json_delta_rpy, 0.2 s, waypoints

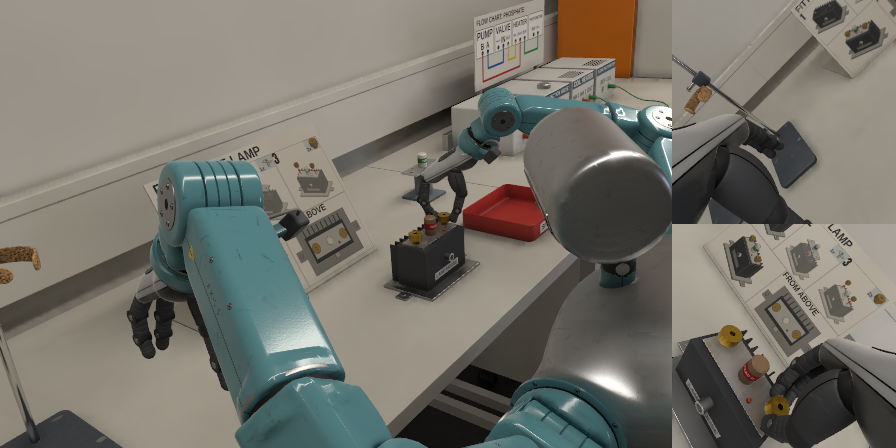R 569 -284 108, -1 -1 -100, 94 33 -1, 18, tips 16 30 124, 24 63 125, 7 63 125. L 429 398 232, 0 0 -100, -100 0 0, 96, tips 15 12 123, 21 -106 124, 4 -106 125. Base. Camera -86 704 603, 64 -67 -39, -75 -65 -10

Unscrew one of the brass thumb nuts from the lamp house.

{"right": {"rotation": {"roll": 0.7, "pitch": -0.1, "yaw": 27.0}, "grip": 0.02, "thumb": {"thumb_x": -1.0, "thumb_y": 13.0, "thumb_z": -3.0}, "index": {"index_x": -1.0, "index_y": -3.3, "index_z": -1.0}, "middle": {"middle_x": 0.0, "middle_y": -5.0, "middle_z": -2.0}}, "left": {"position": {"x": 0.4, "y": 0.3, "z": -0.5}, "rotation": {"roll": 0.0, "pitch": 0.1, "yaw": 0.0}}, "base": {"forward": 0.1, "left": -0.5, "turn_left": 0.0}}
